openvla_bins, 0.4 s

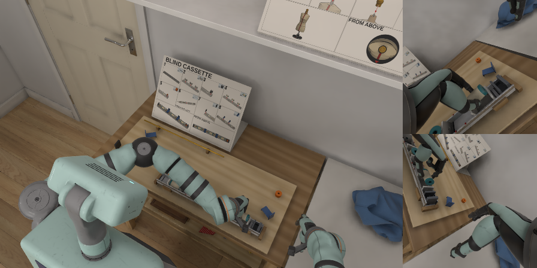R 315 324 1004, 0 63 78, 9 -78 62, 74, tips 13 -4 104, 17 81 107, 3 83 105. L 144 282 1107, 13 67 73, -51 68 -53, 10, tips 13 -23 104, 13 -54 105, 5 -38 53. Base. Camera 1128, 0 -62 -78

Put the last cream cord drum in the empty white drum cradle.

128 128 128 128 128 128 234 128 128 128 128 128 128 128 128 128 125 131 134 133 121 134 0 128 128 128 128 128 128 128 128 128 128 128 128
